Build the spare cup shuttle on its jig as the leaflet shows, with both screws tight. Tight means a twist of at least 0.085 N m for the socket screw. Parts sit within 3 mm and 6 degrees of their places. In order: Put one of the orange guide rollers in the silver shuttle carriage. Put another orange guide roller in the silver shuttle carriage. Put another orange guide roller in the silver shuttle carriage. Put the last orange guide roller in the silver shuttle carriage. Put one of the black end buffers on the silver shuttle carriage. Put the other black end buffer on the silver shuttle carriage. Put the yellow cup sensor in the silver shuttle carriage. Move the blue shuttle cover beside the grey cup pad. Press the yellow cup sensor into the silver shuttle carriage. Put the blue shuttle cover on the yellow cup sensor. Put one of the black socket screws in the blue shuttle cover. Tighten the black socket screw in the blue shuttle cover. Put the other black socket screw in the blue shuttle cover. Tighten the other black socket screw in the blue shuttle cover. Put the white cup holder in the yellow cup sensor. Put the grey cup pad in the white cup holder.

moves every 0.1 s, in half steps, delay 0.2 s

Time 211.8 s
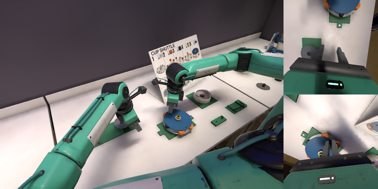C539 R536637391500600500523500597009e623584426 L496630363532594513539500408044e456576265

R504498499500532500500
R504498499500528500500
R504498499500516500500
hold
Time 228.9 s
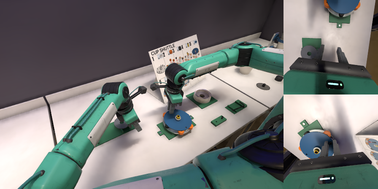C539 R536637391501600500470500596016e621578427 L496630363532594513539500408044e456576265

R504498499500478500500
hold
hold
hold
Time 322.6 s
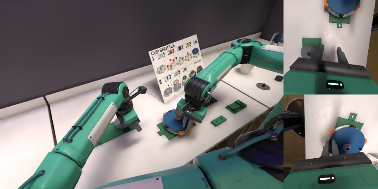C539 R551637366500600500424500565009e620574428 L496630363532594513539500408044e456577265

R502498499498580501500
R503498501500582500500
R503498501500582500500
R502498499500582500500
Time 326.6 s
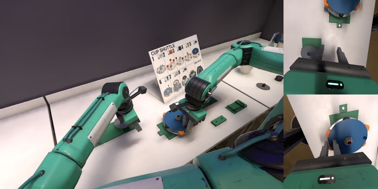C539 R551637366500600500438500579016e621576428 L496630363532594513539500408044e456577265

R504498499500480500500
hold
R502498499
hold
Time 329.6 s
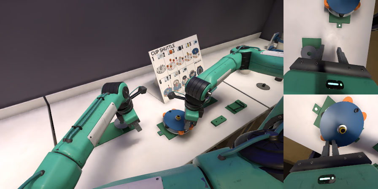C539 R551637366499600500532500595009e622582427 L496630363532594513539500408044e456577265

R502498499500580500500
R503498498500582500500
R504498499500582500500
R504498499500580500500
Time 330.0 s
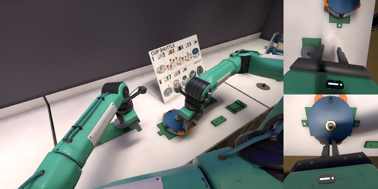C539 R551637366500600500580500560009e623587426 L496630363532594513539500408044e456577265

R503498498500580500500
R503498498500580500500
R503498498500580500500
R502498499500582500500
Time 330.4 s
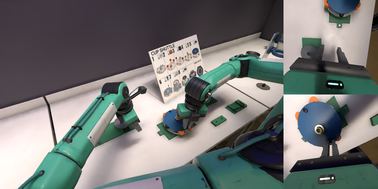C539 R551637366500600501599500512009e623592424 L496630363532594513539500408044e456577265

R502498499500572500500
R503498501500542500500
hold
hold
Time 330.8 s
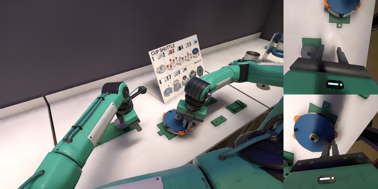C539 R551637366500600501590500456009e624597422 L496630363532594513539500408044e456577265

R502498499500500500507
hold
hold
hold
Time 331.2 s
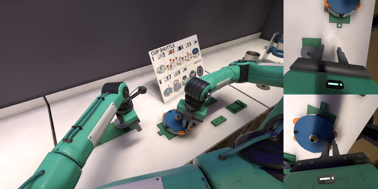C539 R551637366500600501587500450016e624598422 L496630363532594513539500408044e456577265

hold
R504498499500486500500
R504498499500440500500
R502498499500398500500
R502500499501382502500
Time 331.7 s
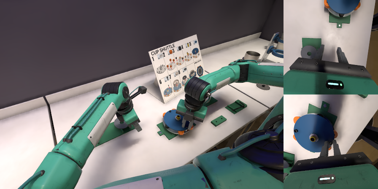C539 R551637366500600501591500459016e624598422 L496630363532594513539500408044e456577265

R502498499501378502500
R503498498500378500500
R503498498500378500500
R503498498500378500500
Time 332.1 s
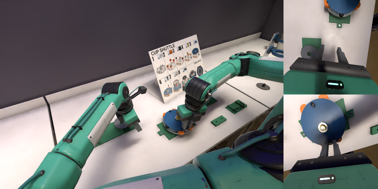C539 R551637366499600501590500543016e623590425 L496630363532594513539500408044e456577265

R502498499500378500500
R502498499500378500500
R503498501500378500500
R503498501500378500500
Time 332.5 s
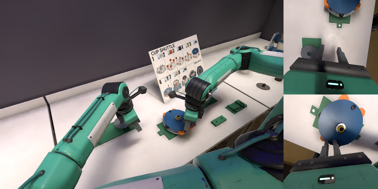C539 R551637366499600500523500597016e622582427 L496630363532594513539500408044e456577265

R502498499498378501500
R502498499500378500500
R503498498500394500500
R503498498500438500500
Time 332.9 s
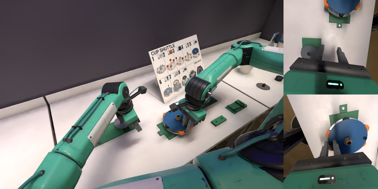C539 R551637366499600499438500579016e621576428 L496630363532594513539500408044e456577265

hold
R503498501500496500500
hold
hold
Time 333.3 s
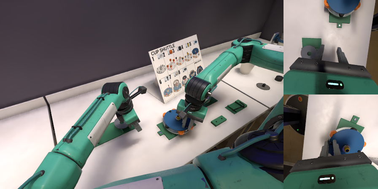C539 R551637366500600499413500549016e620573428 L496630363532594513539500408044e456577265

R502498499500502500496
hold
R503500498500500500497
R503500498500500500497
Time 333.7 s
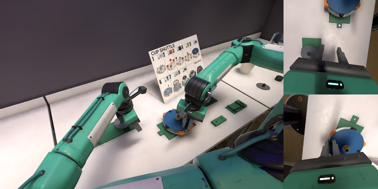C539 R551637366500600499413500549012e620573428 L496630363532594513539500408044e456577265

R502498499500500500497
hold
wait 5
R503498501498510501500
R503498501498540501500
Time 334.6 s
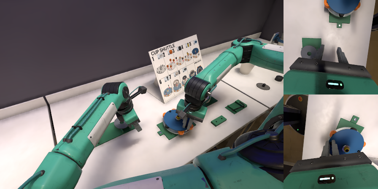C539 R551637366500600499413500549009e620573428 L496630363532594513539500408044e456577265

R503498501500568500500
R504498499500580500500
R504498499500580500500
R503498498500580500500
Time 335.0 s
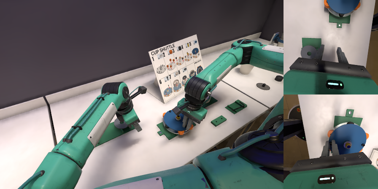C539 R551637366500600499435501576009e621575428 L496630363532594513539500408044e456577265

R503498498502580499500
R503498498500582500500
R504498499500582500500
R503498501500580500500
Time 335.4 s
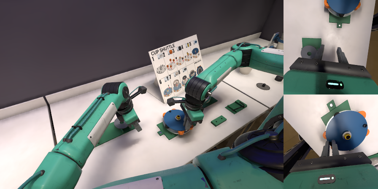C539 R551637366499600500488500599009e621578427 L496630363532594513539500408044e456577265

R503498501500580500500
R504498499500580500500
R504498499500582500500
R504498499500582500500
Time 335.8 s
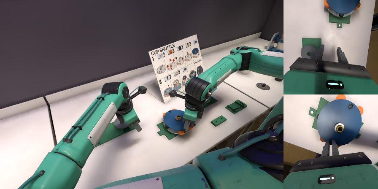C539 R551637366499600500546501589009e622583427 L496630363532594513539500408044e456577265

R502498499500580500500
R502498499500580500500
R502498499500582500500
R503498498500582500500
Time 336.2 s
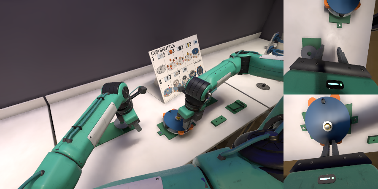C539 R551637366499600501588501547009e623588425 L496630363532594513539500408044e456577265

R503498498500580500500
R503498498500580500500
R503498498498580501500
R503498498498572501500
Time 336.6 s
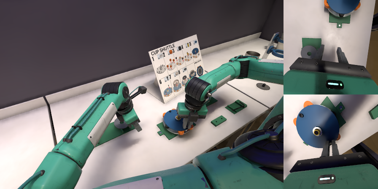C539 R551637366500600501600501497009e623593424 L496630363532594513539500408044e456577265

R502498499500542500500
hold
hold
R502498499500500500507
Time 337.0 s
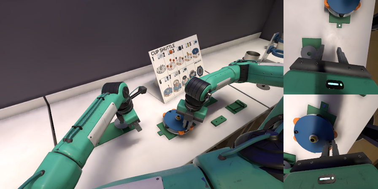C539 R551637366500600501587501451009e624598422 L496630363532594513539500408044e456577265

hold
hold
hold
R504498499500484500500
R504498499500440500500
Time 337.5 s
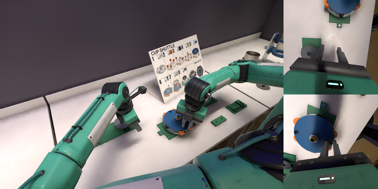C539 R551637366500600501587501450016e623598421 L496630363532594513539500408044e456577265

R503500501500400500500
R502500499501382502500
R502498499501378502500
R502496499500376500500
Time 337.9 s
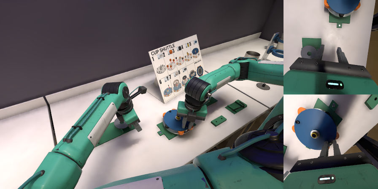C539 R551637366500600501597500477016e623594423 L496630363532594513539500408044e456577265

R502498499500376500500
R503498498500378500500
R504498499500378500500
R503498501500378500500
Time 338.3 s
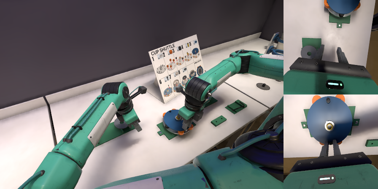C539 R551637366499600501572500570016e622586426 L496630363532594513539500408044e456577265

R502498499498378501500
R502498499500378500500
R502498499500380500500
R503498498500378500500
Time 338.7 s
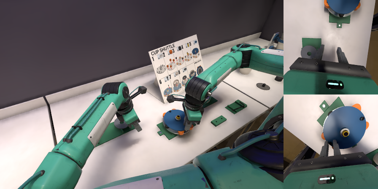C539 R551637366499600499490501599016e622579427 L496630363532594513539500408044e456577265

R503498498500392500500
R503498501500438500500
hold
hold
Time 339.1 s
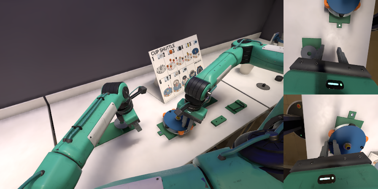C539 R551637366500600499418500557016e620574428 L496630363532594513539500408044e456577265

R503498498
hold
hold
hold
R503498501500500500496
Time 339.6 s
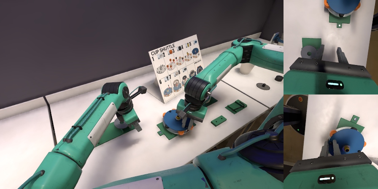C539 R551637366500600499413501550016e620573428 L496630363532594513539500408044e456577265

hold
R502498499500500500496
R502498499501500502497
R502498499501500502497
hold
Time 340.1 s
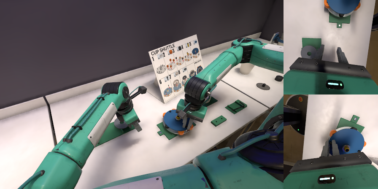C539 R551637366500600499413501550011e620573428 L496630363532594513539500408044e456577265

hold
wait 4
R503498498498510501500
R503498498498538501500
R502498499500566500500
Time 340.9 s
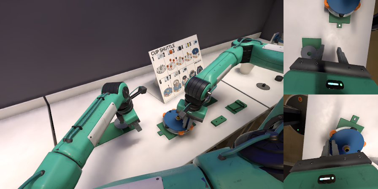C539 R551637366500600499414500551009e620573428 L496630363532594513539500408044e456577265

R502498499500580500500
R502498499500582500500
R503498501500580500500
R503498501500580500500
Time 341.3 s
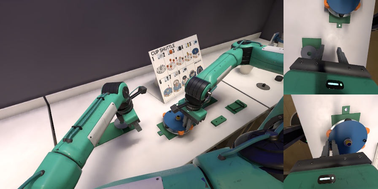C539 R551637366499600499447501585009e621576428 L496630363532594513539500408044e456577265

R503498501500582500500
R503498501500582500500
R502498499500580500500
R502498499500582500500
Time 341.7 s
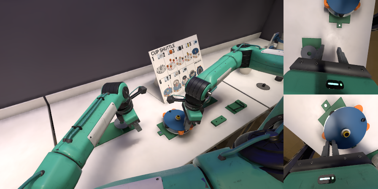C539 R551637366499600499504501600009e622580427 L496630363532594513539500408044e456577265

R502498499500580500500
R503498501501580502500
R503498501500580500500
R503498501500582500500
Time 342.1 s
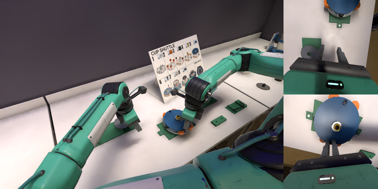C539 R551637366499600500559501581009e622584426 L496630363532594513539500408044e456577265

R503500501500582500500
R503500501500582500500
R504498499500582500500
R503498501500580500500
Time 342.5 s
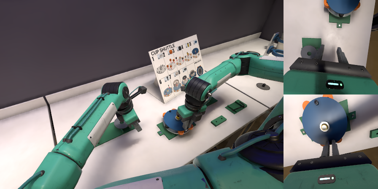C539 R551637366499600500592501540009e623589425 L496630363532594513539500408044e456577265

R502498499500580500500
R502498499500580500500
R503500498500572500500
R503498498500542500500
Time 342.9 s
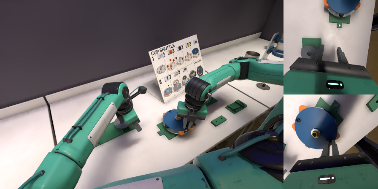C539 R551637366500600501597501474009e624595423 L496630363532594513539500408044e456577265

hold
hold
R502498499500500500507
hold
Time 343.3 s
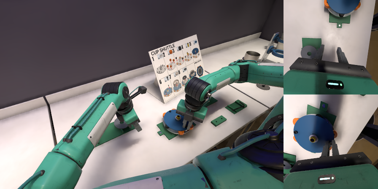C539 R551637366500600501587501450009e624598422 L496630363532594513539500408044e456577265

hold
hold
hold
R504498499500486500500
R504498499500440500500
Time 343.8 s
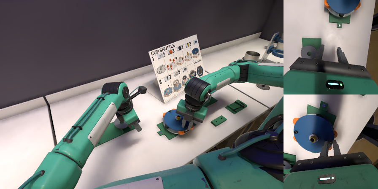C539 R551637366500600501587500450016e624598421 L496630363532594513539500408044e456577265

R502498499500398500500
R502498499501382502500
R502498499501378502500
R503498501500378500500
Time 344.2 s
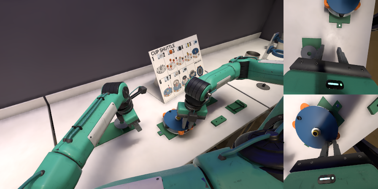C539 R551637366500600501600500499016e623594423 L496630363532594513539500408044e456577265

R503498501500378500500
R502498499500378500500
R502498499500378500500
R503498498500378500500
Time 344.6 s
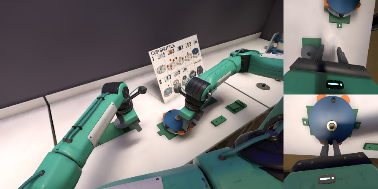C539 R551637366499600500564500577016e622586426 L496630363532594513539500408044e456577265

R503498498498378501500
R504498499500376500500
R503498501500378500500
R502498499500378500500
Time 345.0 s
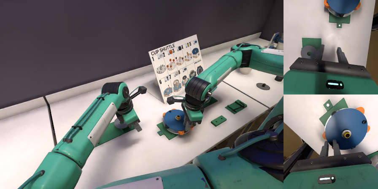C539 R551637366499600499479501598016e622579427 L496630363532594513539500408044e456577265

R502500499500394500500
R502498499500438500500
hold
R504498499498496501500
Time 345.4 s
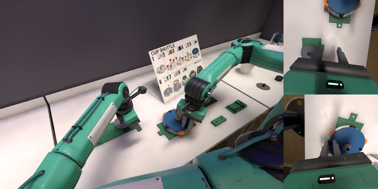C539 R551637366500600499415500553016e620574428 L496630363532594513539500408044e456577265

hold
hold
hold
R502498499500502500496
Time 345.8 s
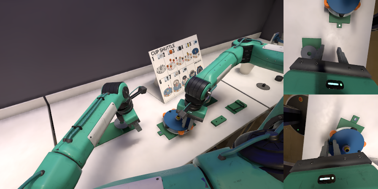C539 R551637366500600499413501549016e621573428 L496630363532594513539500408044e456577265

hold
R502500499500500500497
hold
R503500498500500500497
hold
